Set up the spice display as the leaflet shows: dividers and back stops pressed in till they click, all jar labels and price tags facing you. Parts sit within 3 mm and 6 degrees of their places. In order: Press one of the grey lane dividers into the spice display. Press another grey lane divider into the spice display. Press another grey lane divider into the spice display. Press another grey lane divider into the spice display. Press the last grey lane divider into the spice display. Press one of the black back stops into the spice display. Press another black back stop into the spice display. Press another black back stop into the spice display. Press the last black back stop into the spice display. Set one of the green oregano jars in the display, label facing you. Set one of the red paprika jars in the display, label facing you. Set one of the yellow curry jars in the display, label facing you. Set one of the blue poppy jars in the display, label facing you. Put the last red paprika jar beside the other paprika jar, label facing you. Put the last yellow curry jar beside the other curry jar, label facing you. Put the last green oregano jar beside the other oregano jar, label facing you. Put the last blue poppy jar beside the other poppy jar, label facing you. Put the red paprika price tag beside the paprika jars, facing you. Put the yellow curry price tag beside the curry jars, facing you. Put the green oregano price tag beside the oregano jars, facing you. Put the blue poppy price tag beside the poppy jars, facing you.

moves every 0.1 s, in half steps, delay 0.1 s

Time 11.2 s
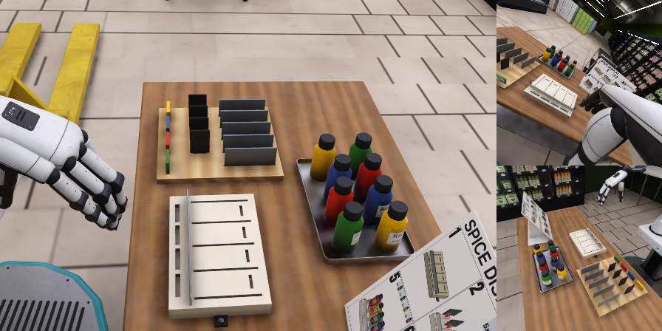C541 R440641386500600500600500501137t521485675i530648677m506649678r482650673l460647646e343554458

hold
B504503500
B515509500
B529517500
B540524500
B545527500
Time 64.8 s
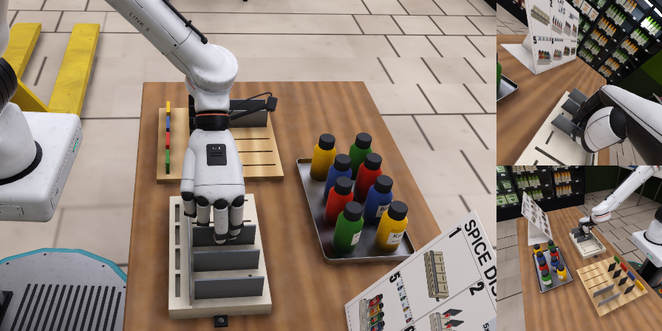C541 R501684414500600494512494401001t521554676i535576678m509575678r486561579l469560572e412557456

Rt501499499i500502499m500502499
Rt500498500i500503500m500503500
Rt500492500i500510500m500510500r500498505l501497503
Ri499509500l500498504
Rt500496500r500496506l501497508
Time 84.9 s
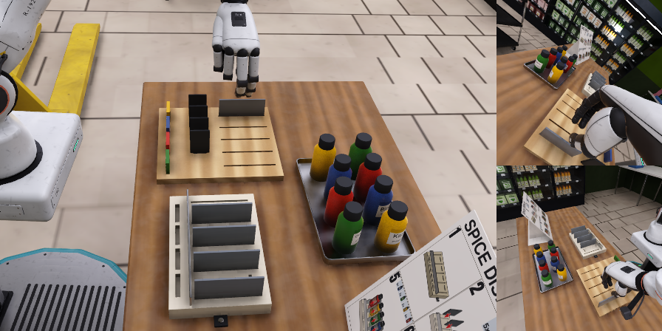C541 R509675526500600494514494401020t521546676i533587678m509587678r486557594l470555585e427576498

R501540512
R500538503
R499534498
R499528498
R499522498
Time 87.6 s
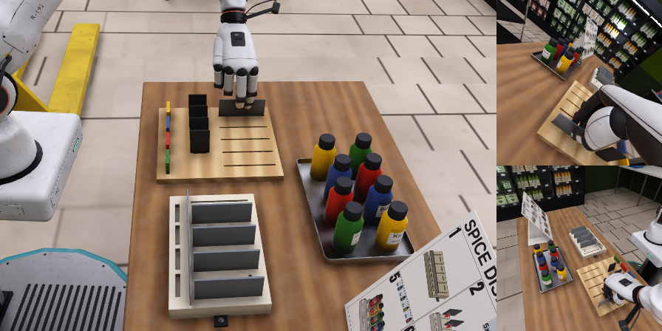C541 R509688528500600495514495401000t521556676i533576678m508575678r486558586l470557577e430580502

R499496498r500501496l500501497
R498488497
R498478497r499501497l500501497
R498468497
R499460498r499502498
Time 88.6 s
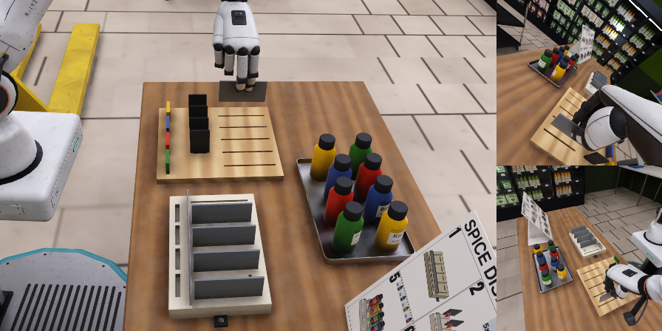C541 R509669525500600495514495401000t521556676i533576678m508575678r485560580l469559572e425573496

R487474418
R486490406
R486494403498502501500
R483498403
R484498407
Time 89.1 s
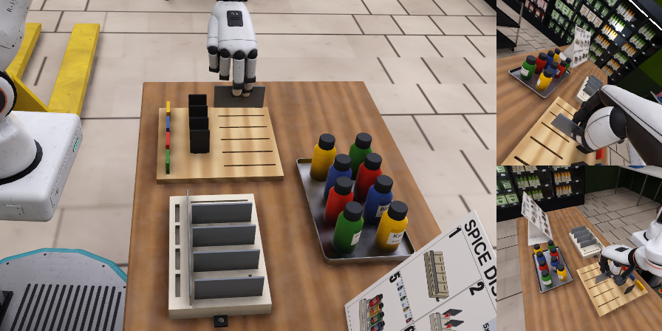C541 R506666503499600496514496401000t521556676i533576678m508575678r485560580l469559572e417563482

R486498406
R487498405
R485500402
R486498403
R485496402
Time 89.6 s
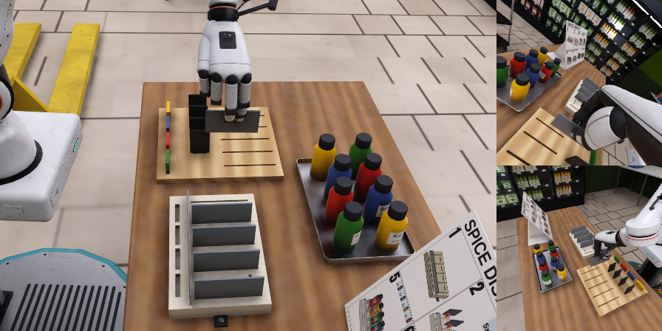C541 R502666478499600496514496401000t521557676i533576678m508575678r485560580l469559572e409557471

R485496405
R486498411
R490500418497502500500
R489504424
R489512431
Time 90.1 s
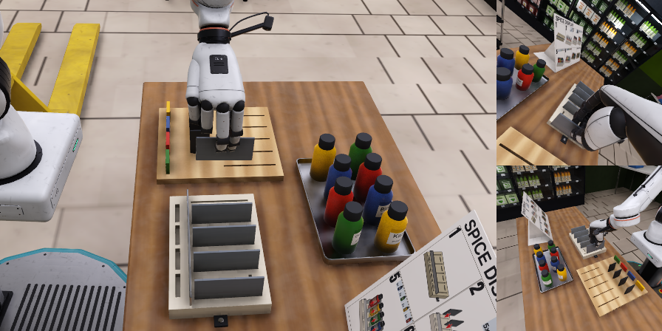C541 R499666454499600496513496401000t521557676i533576678m508575678r485560580l469559572e402554464

R492526449
R497536465
R500542483
R499540496
R497534500
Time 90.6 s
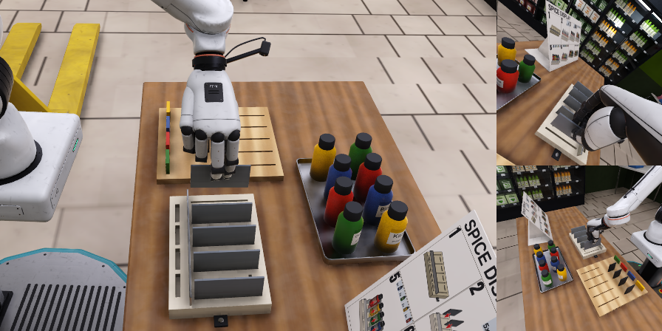C541 R498676444499600495513495401000t521557676i533576678m508575678r485560580l469559572e405555463

R497528500
R499520498
R499514498
R499508498
hold
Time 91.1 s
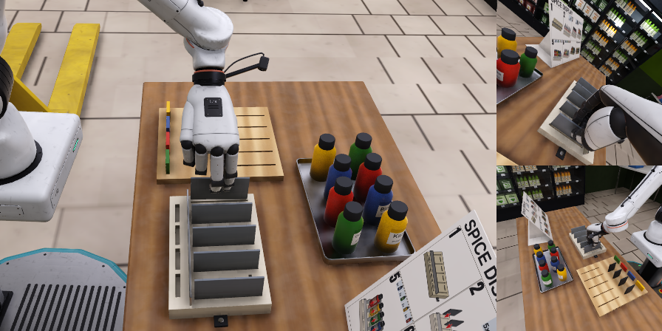C541 R498681444499600494513495401000t521557676i533576678m508575678r485560580l469559572e408556463

hold
hold
hold
R498500501498498497500
R497502502495496494500
Rt502525490i497486494r500501499
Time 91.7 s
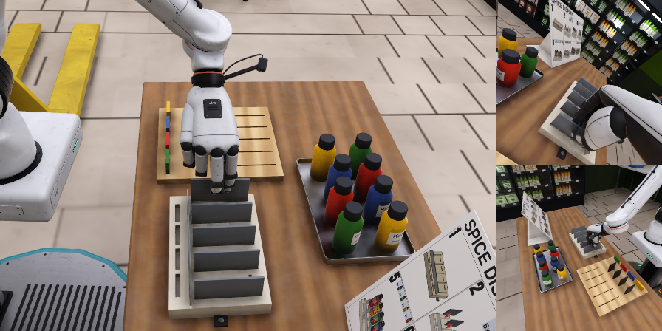C541 R498682444501600493514493401000t521557676i533576678m508575678r485560580l469559572e408556464

hold
hold
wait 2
R498500501500502500500
R499502498501504502500
R499502498
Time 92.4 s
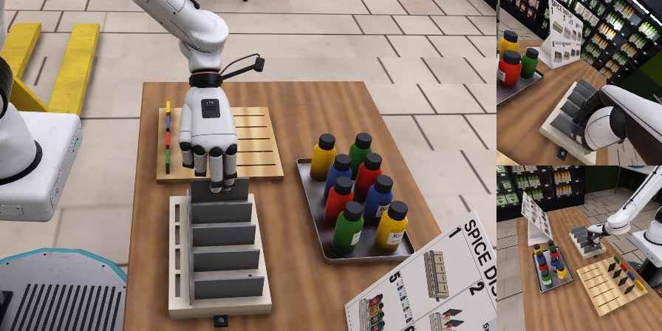C541 R498682445502600492513492401000t521556676i533576678m508575678r486561579l469559572e408556464

R499502498
hold
R499502498
R499504498
R499504498
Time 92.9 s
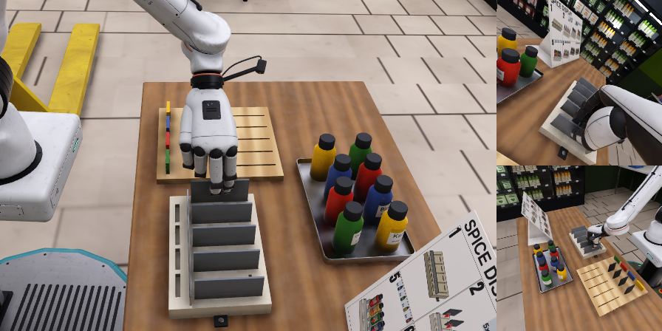C541 R498683444501600493513493401000t521556676i533576678m508575678r486561579l469559572e409556464

hold
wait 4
R497502500
R497504500
R499506498
R500506500
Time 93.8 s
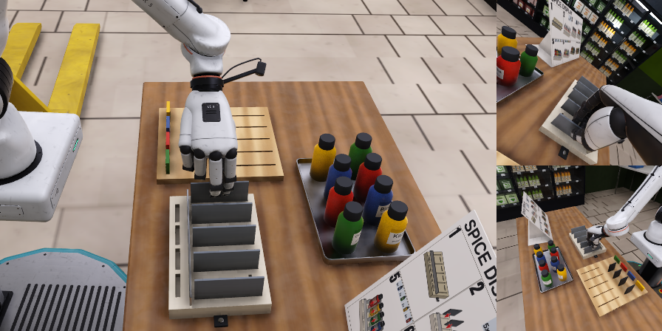C541 R498684444501600493513493401000t521556676i533576678m508575678r486561579l469559572e410557464

R500506500
R497510500
R497512500
R497514500
hold
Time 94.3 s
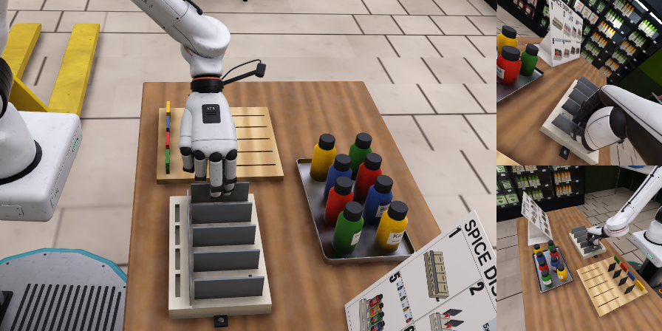C541 R498685444502600493513493401000t521557676i533576678m508575678r486561579l469559572e410557464

hold
Rt503526490i497488495
hold
hold
R497510500
R497504500
R497502500
R497498500
R497496500
R497494500
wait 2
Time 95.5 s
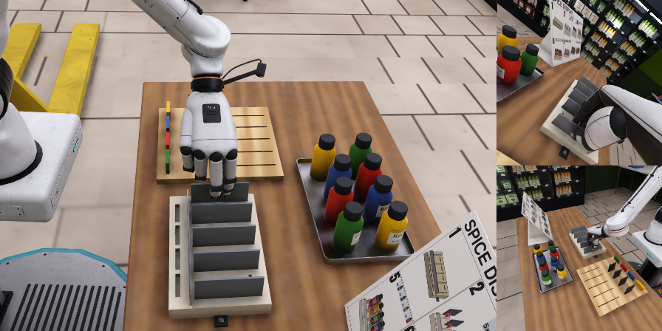C541 R498684444501600493513493401000t521557676i533576678m508576678r486561579l469559572e410557464

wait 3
Rt501513496i499494498m500493497
Rt499500500i500499500m500499500
Rt500499500i500501500m500501500
Rt500499500i500501500m500502500
Rt500499499i500502499m500502499
Rt500498499i500502499m500502499
Rt500492500i500511501m500508500r500498505l500498504
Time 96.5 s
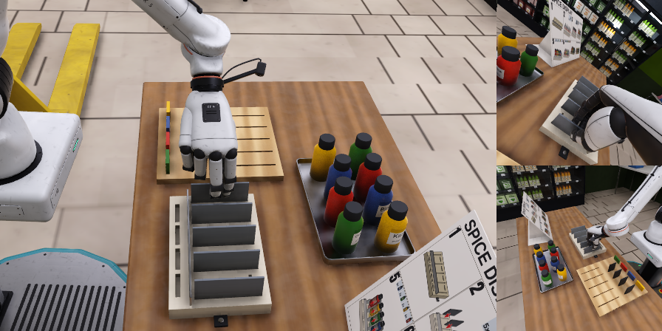C541 R498684444501600493513493401004t521554676i533579678m508579678r486561579l469559572e410557464

R499498498i500508500m500508500
Rr500498510l501498508
Rr500499507l501498506
Ri501500500r500500505l500500504
Rr500500503l500500502
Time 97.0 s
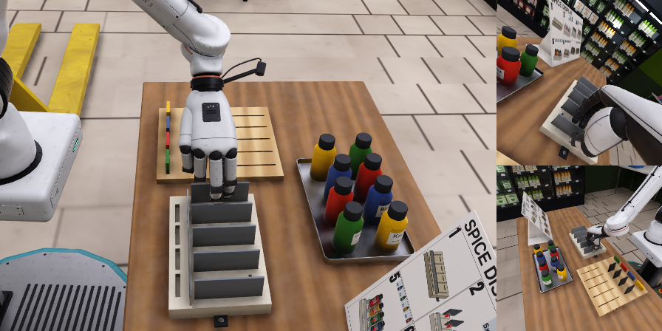C541 R498684444501600493513493401020t521546677i534587678m508587678r486558590l469556581e410557464

Rr500500503l500500503
Rl501499503
Rr500499502
hold
hold
R500488500
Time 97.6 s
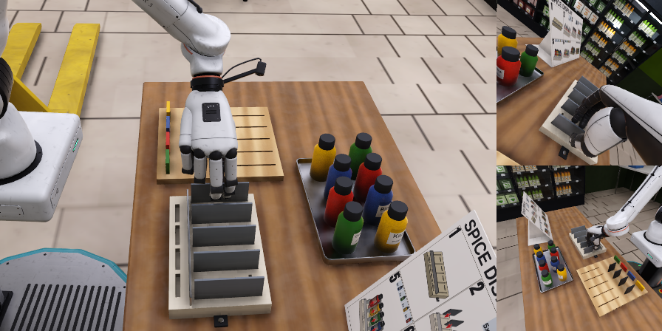C541 R498684444501600493513493401020t521546677i534587678m508587678r486557594l470555584e410557464

R500476500
R497464500
R496458501
R494456512
R492458526
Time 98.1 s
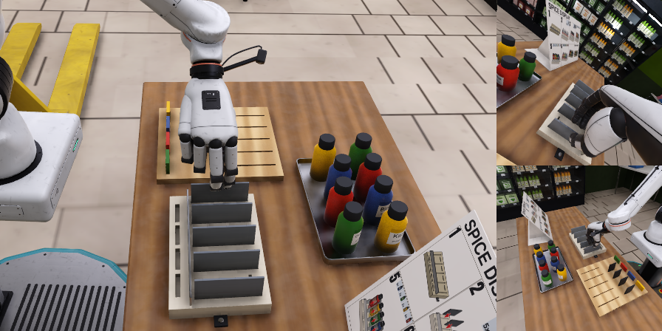C541 R497673446501600493513493401020t521546677i534587678m508587678r486557594l470555584e404555463

R484472546
R479484565
R475494581501500502500
R474498586
R473500585502498503500
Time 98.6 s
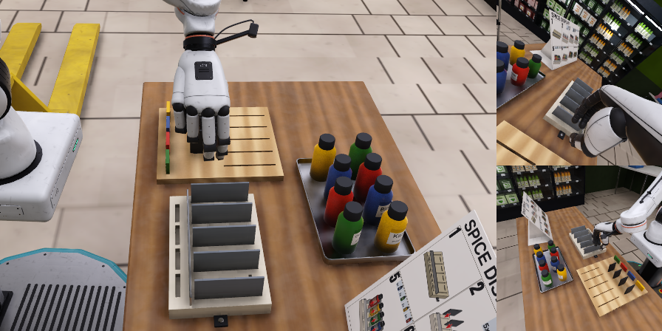C541 R492670464501600492513492401020t521546677i534587678m508587678r486557594l470555584e401554466

R472502580
R474504573504500502500
R478506568504500502500
R481512559
R484522549
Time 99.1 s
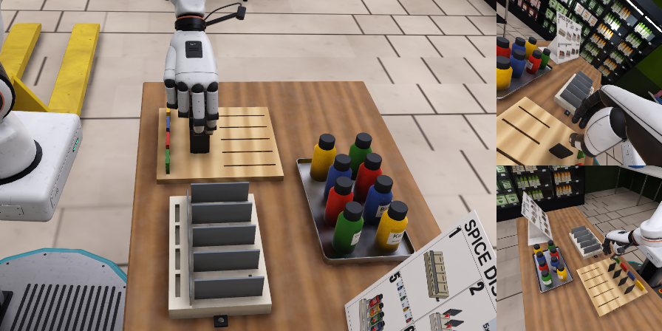C541 R486671483501600493513493401020t521546677i534587678m508587678r486557594l470555584e402555472

R490534530504500502500
R495538514
R497538502
R499530498
R498524497
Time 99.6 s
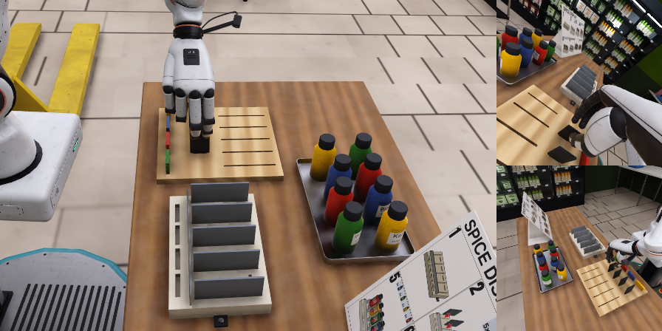C541 R485681488500600494513494401020t521546677i534587678m508587678r486557594l470555584e407557476

R498516497
R499508498
R499502498
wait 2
Rt500505500i500496500m501495500
hold
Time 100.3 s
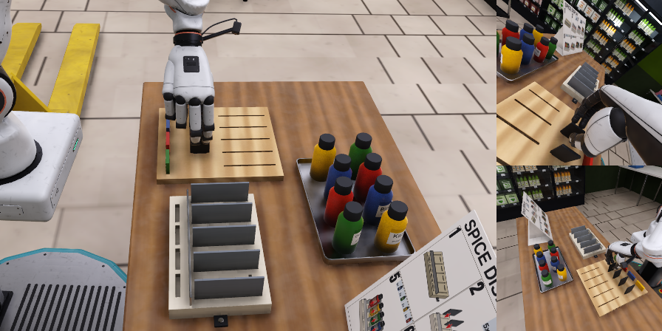C541 R484683488500600495513495401015t521548677i534585678m509584678r486557594l470555584e408558477

Rt500505500i500496500m500495500
Rt500505500i500496500m500494500
Rt500504500i500496500
Rt500505500i500495500m500494500
Rt500505500i500495500m500495500
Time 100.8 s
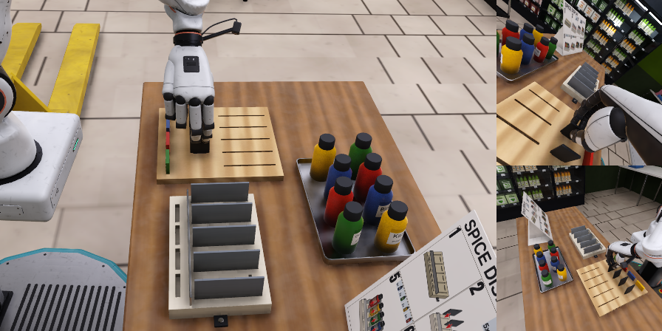C541 R484683488500600495513495401003t521554677i534579678m509578679r486557594l470555584e408558477

Rt500500499i500495500m500499499
Rt501506498i499498499m500496498
Rt502517494i498494497m499492496r500501497l500501497
Rt503527490i497491496m499488494r500500496l501500496
Rt503529489i497488495m498487493r500500496l501501496
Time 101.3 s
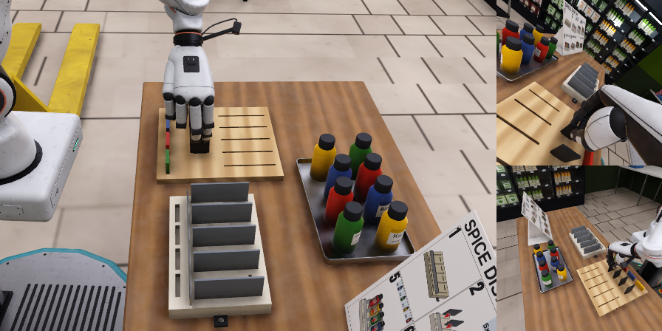C541 R484683488500600495513495401000t521556676i534577678m509576678r486558591l470556582e408558477

Rr500500496l501501496
R499494498t503527489r500500496
R499486498m499486493r500501496l500501497
R500474497r500501496l500501497
R500464497
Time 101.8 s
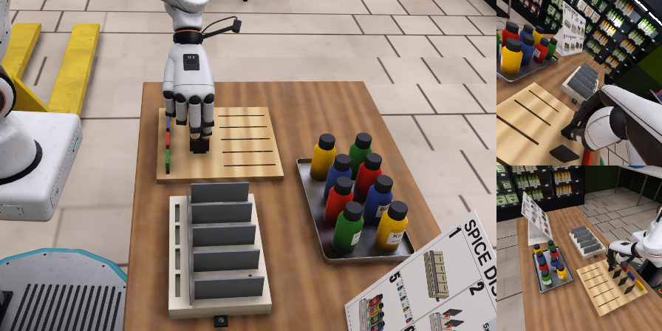C541 R484681488500600495513495401000t521556676i533577678m508576678r486558585l470558576e407557476

R500454497r500501496l500501497
R499448498
R501440494500502500500
R504432485500506500500r499502498l500501498
R508438467500514500500
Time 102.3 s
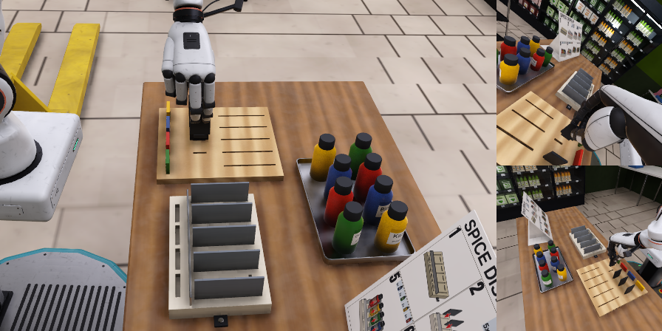C541 R485664486500600495510495401000t521556676i533577678m508576678r486560580l469559573e400555471

R515452447498524501500
R521470430498532501500
R523486423498536501500
R523496423498536501500
R523500423499536498500
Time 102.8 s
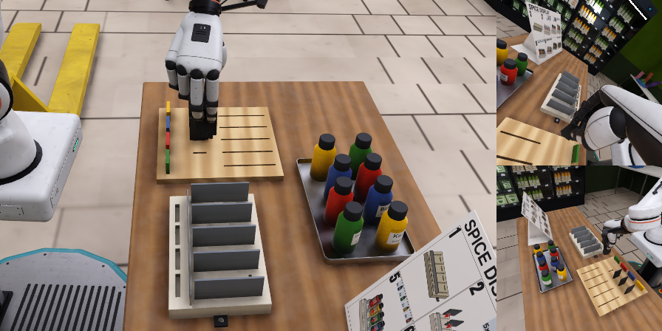C541 R490658469498600496483495402000t521556676i533577678m508576678r486560580l469560572e405555468

R523502423499536498500
R522500422498536501500
R522500422498534501500t502526490r500501499
R520500423497534500500
R522500425497536500500
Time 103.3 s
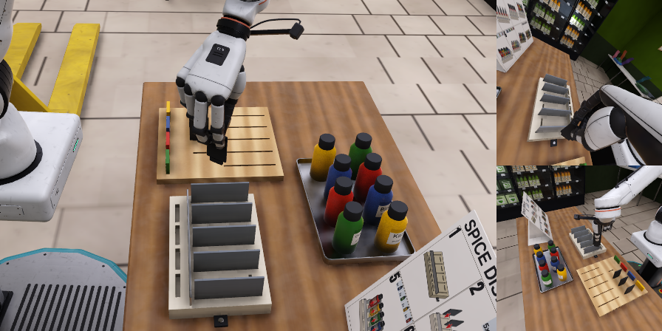C541 R497659449496600497451495413000t521556676i533577678m508576678r486561579l469560572e416559465

R523498426497534500500
R523498423499534498500
R522500425499536498500
R522500425499536498500
R522500425500534500500
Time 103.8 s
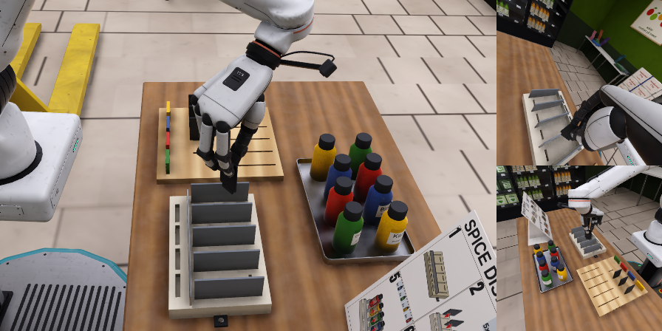C541 R503659429495600498425495434000t521556676i533577678m508576678r486561579l469560572e429566457

R522498422500534500500
R522500425497534500500
R522500425497536500500
R522500425499534498500
R521498427499532498500
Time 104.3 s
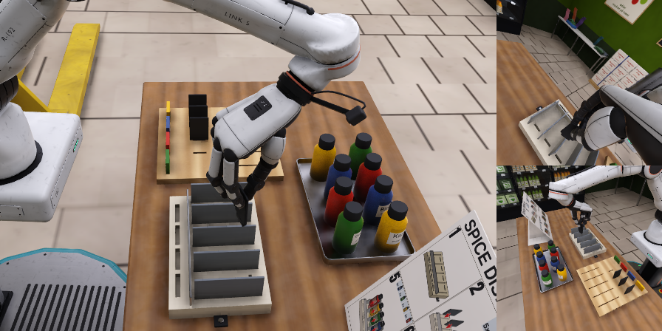C541 R510659408494600499408494462000t521556676i533577678m508576678r486561579l469560572e442577446

R519498431499530498500
R518506440499528498500
R515518449500524500500
R510530466500516500500
R504542485499506498500
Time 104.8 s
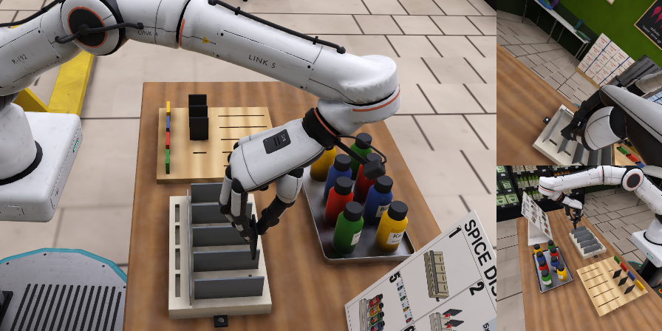C541 R514663393494600501401494486000t521556676i533577678m508576678r486561579l469560572e452592435

R500546497
R500542503
R500534503
R498528501
R498520501
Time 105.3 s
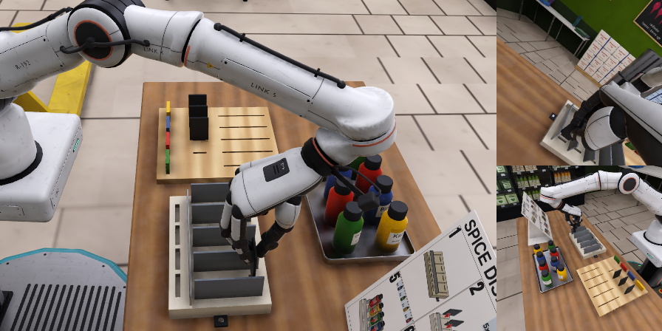C541 R514674393494600500401494486000t521556676i533577678m508576678r486561579l469560572e453594434

R497514502
R498510501
R498504501
hold
hold
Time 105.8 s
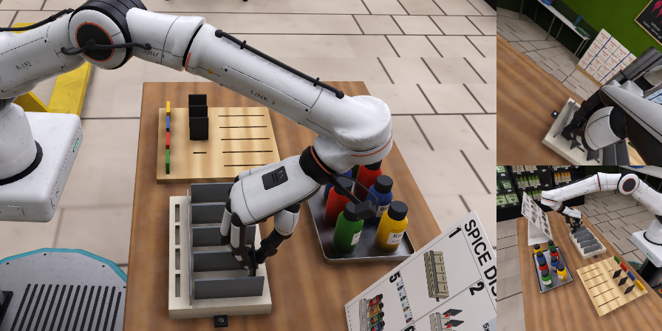C541 R514677393495600500401495486000t521556676i533577678m508576678r486561579l469560572e453595434

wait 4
R497498502
hold
Rt501526490i497487495m500487493
hold
hold
R498500501500498500500
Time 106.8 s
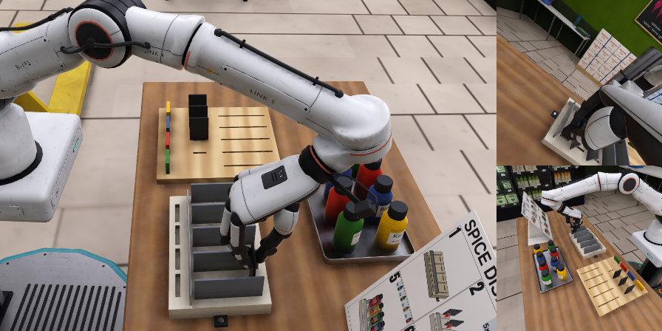C541 R514677393495600500401495486000t520556676i533577678m509576678r486561579l469560572e453594434

R498502504
R498502504498498501500
R498502501
R498502501
R497502500
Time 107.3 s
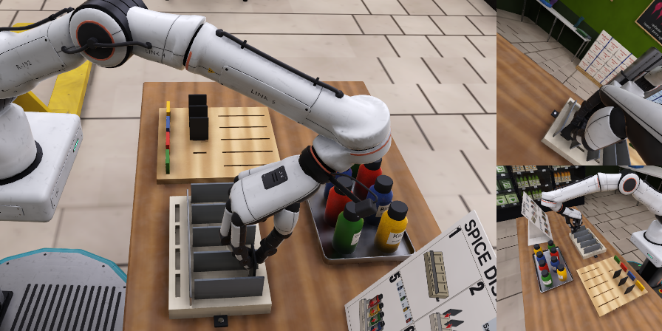C541 R514677393494600499401494485000t520556676i533577678m509576678r486561579l469560572e454595435

hold
R498502501
R498504501
R498504501
hold
